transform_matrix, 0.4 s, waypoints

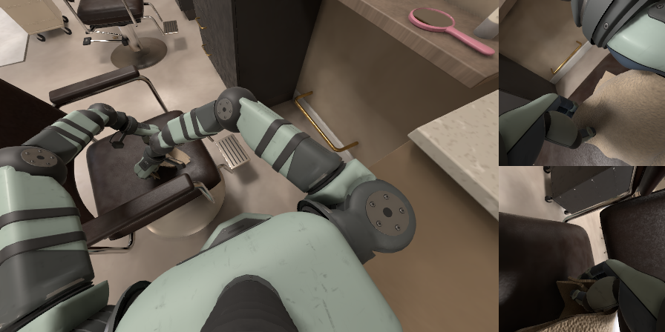R 503 207 35, 37 14 -92, -33 94 1, 3, tips 14 34 103, 19 50 106, 3 51 105, -11 45 102. L 603 154 54, -9 15 -98, -8 98 16, 9, tips 13 -28 104, 19 -50 105, 4 -49 104, -11 -47 103. Camera 110 -25 632, 39 -19 -90, -43 -90 0
right matrix: -0.868 -0.333 0.370 0.503 -0.300 0.943 0.144 0.207 -0.397 0.014 -0.918 0.035; gripper: 0.003; thumb: 0.014 0.034 0.103; index: 0.019 0.050 0.106; middle: 0.003 0.051 0.105; ring: -0.011 0.045 0.102
left matrix: -0.992 -0.083 -0.092 0.603 -0.096 0.983 0.154 0.154 0.078 0.161 -0.984 0.054; gripper: 0.009; thumb: 0.013 -0.028 0.104; index: 0.019 -0.050 0.105; middle: 0.004 -0.049 0.104; ring: -0.011 -0.047 0.103

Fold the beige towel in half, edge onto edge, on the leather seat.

right matrix: -0.873 -0.278 0.400 0.502 -0.197 0.953 0.231 0.208 -0.446 0.123 -0.887 0.037; gripper: 0.000; thumb: 0.015 0.047 0.098; index: 0.017 0.039 0.102; middle: 0.004 0.047 0.103
left matrix: -0.993 -0.058 -0.103 0.605 -0.060 0.998 0.019 0.155 0.101 0.025 -0.995 0.030; gripper: 0.000; thumb: 0.015 -0.049 0.096; index: 0.017 -0.037 0.101; middle: 0.004 -0.045 0.103; ring: -0.010 -0.045 0.102
